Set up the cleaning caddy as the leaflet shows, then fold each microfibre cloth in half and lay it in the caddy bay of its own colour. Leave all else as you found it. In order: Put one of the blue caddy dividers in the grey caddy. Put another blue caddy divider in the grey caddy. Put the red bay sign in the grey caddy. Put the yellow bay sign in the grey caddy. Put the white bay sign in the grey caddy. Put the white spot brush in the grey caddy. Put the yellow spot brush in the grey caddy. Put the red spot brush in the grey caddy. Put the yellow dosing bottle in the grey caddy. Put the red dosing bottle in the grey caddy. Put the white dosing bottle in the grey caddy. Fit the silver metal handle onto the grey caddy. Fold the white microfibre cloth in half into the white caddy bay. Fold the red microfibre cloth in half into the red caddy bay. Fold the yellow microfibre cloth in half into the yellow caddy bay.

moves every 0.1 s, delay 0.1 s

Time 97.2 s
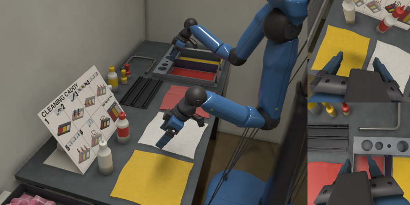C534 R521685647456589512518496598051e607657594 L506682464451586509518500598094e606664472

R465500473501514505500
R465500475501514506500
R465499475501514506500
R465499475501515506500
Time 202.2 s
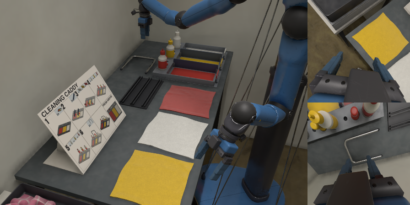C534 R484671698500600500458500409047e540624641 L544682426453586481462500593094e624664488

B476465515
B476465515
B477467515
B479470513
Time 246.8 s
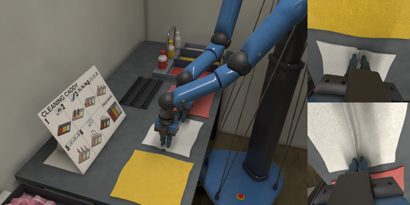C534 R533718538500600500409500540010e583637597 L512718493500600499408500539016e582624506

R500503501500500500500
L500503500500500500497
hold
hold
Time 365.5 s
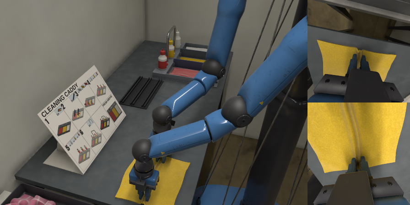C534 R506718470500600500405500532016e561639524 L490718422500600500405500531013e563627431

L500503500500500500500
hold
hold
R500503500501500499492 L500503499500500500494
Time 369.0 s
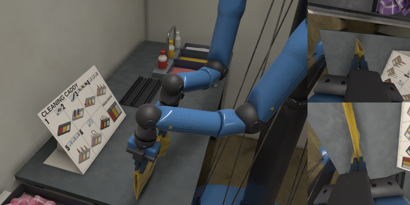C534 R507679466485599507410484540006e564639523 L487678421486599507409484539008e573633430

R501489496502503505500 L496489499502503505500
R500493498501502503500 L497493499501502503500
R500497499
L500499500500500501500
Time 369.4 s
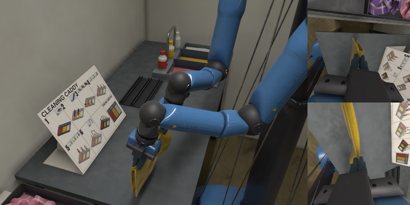C534 R507673464479597511413476543006e564639521 L485673420479597510413477543008e574633429

hold
hold
hold
hold
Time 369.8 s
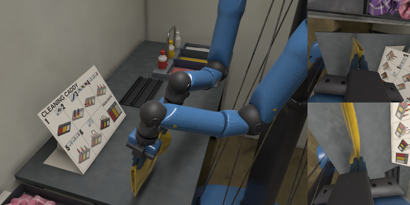C534 R507674464479597511413476543006e564639521 L485673420479597510413476543008e575633429

hold
hold
hold
L500499500
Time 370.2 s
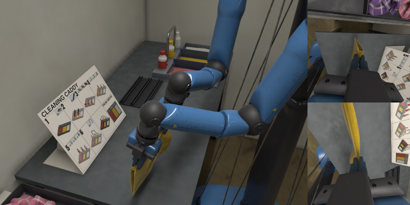C534 R507674464479597511413476543006e564639521 L485673420479597510413476543008e575633429

hold
hold
hold
hold
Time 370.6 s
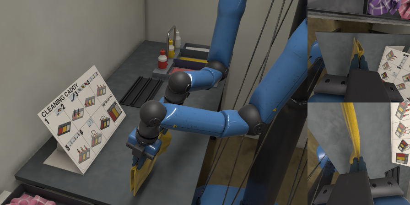C534 R507674464479597511413476543006e564639521 L485673420479597510413476543008e575633429

hold
hold
hold
hold
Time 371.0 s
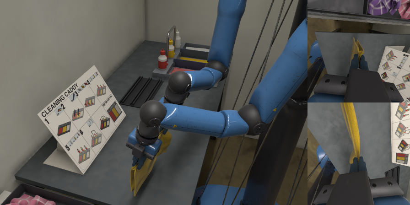C534 R507674464479597511413476543006e564639521 L485673420479597510413476543008e575633429

hold
hold
hold
B499498497
B496495489
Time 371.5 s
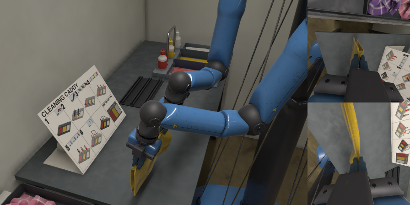C534 R507674464479597511413476543006e564639521 L485673420479597510413476543008e575633429

B493491478
B490486467
B487482458
B483478450
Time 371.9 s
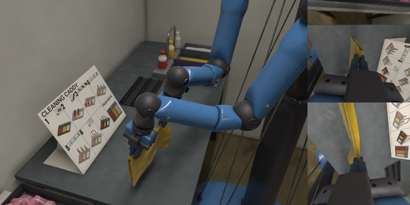C534 R507674478480597513417476550006e567639529 L482673435479597513416476549008e572633436

B481476442
B479473435
B477471430
B475469426
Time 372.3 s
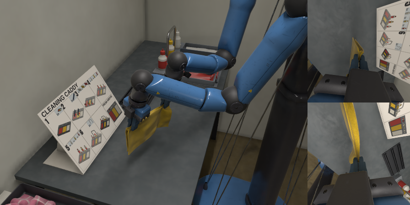C534 R511674512482597516427476564006e579639549 L478673475482597516427476564008e567633457

B474469423
B474468422
B474468423
B475469425
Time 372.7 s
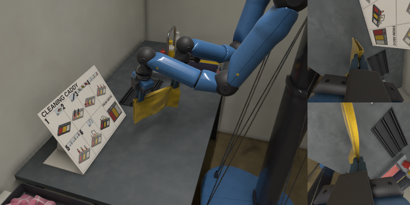C534 R525674552486597520444476580006e599639572 L484673524486597519444476580008e567633485

B476471427
R500499499501501500500 B478473432
B480475439
B482477446
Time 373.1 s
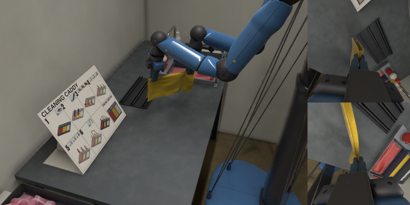C534 R549674588492597523466476591006e629639591 L503673571491597522465476591007e574633516

B485481454
B489485463
R499500498 B492488473
B495492483
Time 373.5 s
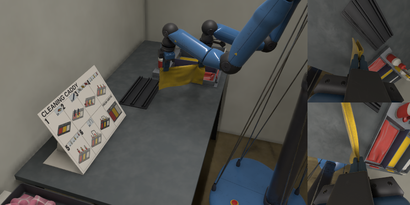C534 R564673604494597524477476594006e643639597 L516673592494597523476476594007e580633529

B498497493
B503497493
B509492485
B515486475
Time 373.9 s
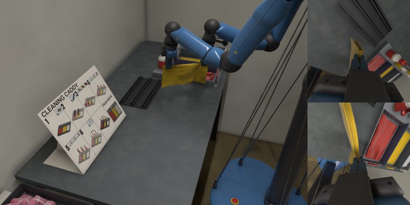C534 R565673607495597524479475595006e645639598 L517673596495597524478476595007e581633532

B520481465
B524476456
B528472449
B530470444
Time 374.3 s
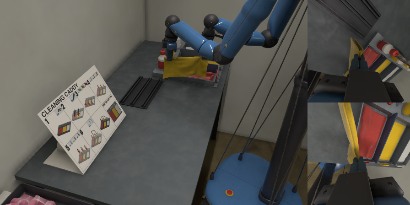C534 R572674634499597524493476597005e649639615 L522673631498597524492476597007e576633559

B531468441
B531468440
B531468441
B530470444
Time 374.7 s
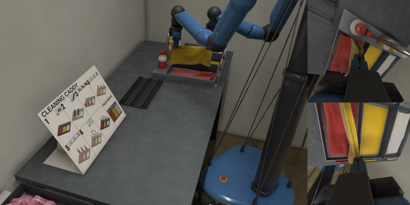C534 R586674667503597524510476596005e659639634 L537673673502597524510476597007e577633592

B527473449
R501499499 B523477456
B519481465
B514487475
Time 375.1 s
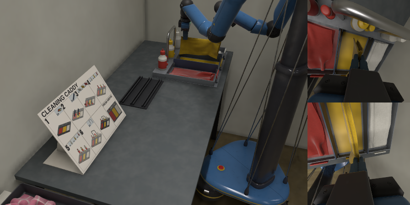C534 R601674691506597523524476594005e668639647 L553673703505597523523477594007e581633617

B508493486
hold
hold
hold
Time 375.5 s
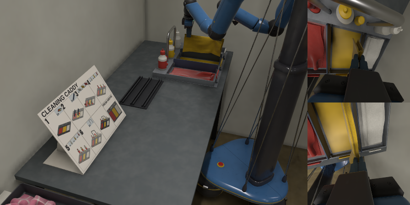C534 R604674695507597523526476594005e670639650 L556673708506597523525476594007e582633622

hold
hold
hold
hold
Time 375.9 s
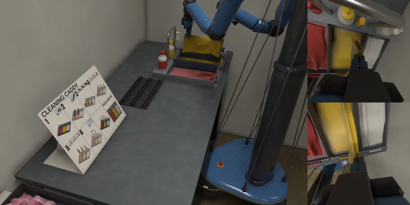C534 R603674694507597523526476593005e670639650 L556673707506597523525476594007e582633621

hold
hold
hold
hold
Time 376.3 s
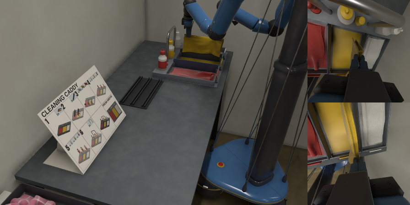C534 R603673694507597523526476593005e670639650 L556673707506597523525476594007e582633621

hold
hold
hold
hold
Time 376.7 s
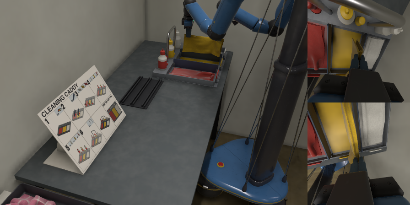C534 R603674694507597523526476593005e670639650 L556673707506597523525476594007e582633621

hold
hold
hold
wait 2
R501499503 L501499503
